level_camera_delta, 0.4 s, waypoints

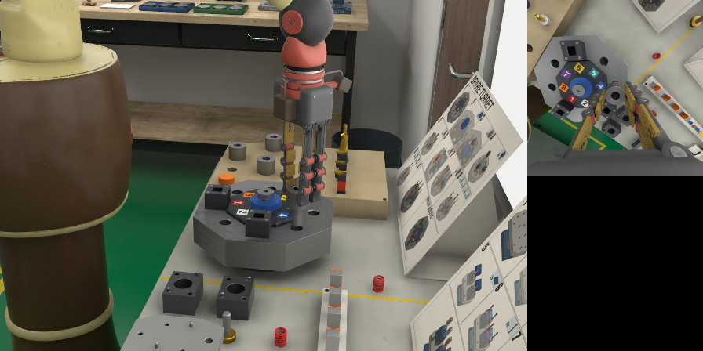R 68 458 986, 0 100 0, 61 0 -79, 39. Base. Camera 572, 1 41 91, 100 -2 0

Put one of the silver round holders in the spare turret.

R500511500500500500490 B500500500
